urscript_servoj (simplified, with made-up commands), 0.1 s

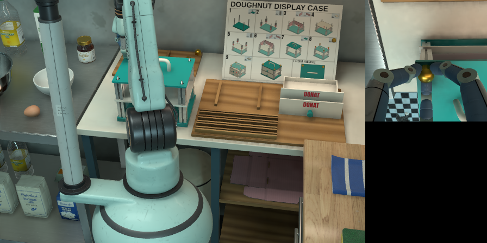R joints -23 23 90 -4 59 146, 480 197 182, 2 0 -100, -52 -85 -1, 16, tips 0 -15 146, 14 7 146, -15 9 146. Torso joints 280. Base. Camera -1022 -283 1088, 77 15 -61, 17 -99 -3
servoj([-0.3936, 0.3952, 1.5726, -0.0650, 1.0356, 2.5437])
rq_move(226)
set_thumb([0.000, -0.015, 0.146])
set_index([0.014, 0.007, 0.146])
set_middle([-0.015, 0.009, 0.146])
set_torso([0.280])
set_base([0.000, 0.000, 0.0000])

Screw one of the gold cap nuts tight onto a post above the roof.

servoj([-0.3938, 0.3949, 1.5731, -0.0652, 1.0354, 2.5459])
rq_move(221)
set_thumb([0.000, -0.017, 0.146])
set_index([0.016, 0.008, 0.146])
set_middle([-0.017, 0.010, 0.146])
